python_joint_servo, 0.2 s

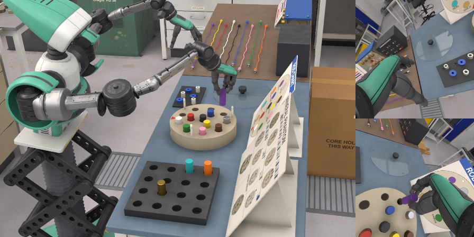R joints 101 0 -74 49 82 -68 1, 631 114 149, -1 0 -100, 67 74 -1, 17, tips 15 30 124, 24 61 125, 7 64 125, -10 43 56, -22 42 51. L joints 100 100 -68 116 85 -78 25, 429 445 181, 0 0 -100, -99 -13 0, 96, tips 15 12 123, 21 -106 124, 4 -106 125, -13 -107 122, -28 -104 102. Torso joints 231. Base. Camera 849 -1539 1039, -20 83 -52, 98 20 -5
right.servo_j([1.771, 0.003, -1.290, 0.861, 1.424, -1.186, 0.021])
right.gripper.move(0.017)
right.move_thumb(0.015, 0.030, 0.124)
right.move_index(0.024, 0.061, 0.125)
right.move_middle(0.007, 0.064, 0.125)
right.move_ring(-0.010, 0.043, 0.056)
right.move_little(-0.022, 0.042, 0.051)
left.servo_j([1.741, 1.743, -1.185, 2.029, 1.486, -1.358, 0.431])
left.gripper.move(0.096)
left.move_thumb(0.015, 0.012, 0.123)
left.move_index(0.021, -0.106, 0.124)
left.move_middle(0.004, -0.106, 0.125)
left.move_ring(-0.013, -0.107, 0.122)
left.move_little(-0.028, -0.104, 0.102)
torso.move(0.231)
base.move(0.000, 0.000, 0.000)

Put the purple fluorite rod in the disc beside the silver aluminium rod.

right.servo_j([1.740, 0.009, -1.343, 0.873, 1.428, -1.118, 0.031])
right.gripper.move(0.002)
right.move_thumb(0.016, 0.042, 0.121)
right.move_index(0.023, 0.056, 0.123)
right.move_middle(0.006, 0.057, 0.123)
right.move_little(-0.021, 0.041, 0.052)
left.servo_j([1.742, 1.744, -1.184, 2.030, 1.487, -1.358, 0.431])
